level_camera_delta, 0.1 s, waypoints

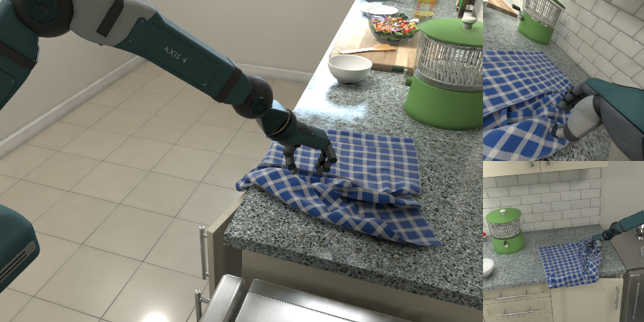R 142 530 784, 5 98 19, 99 -7 9, 36, tips 15 22 124, 21 73 125, 4 73 125. Camera 1523, 0 55 84, 100 -1 0

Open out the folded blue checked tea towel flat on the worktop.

R488504530501501500501t500500500i500500500m500500500
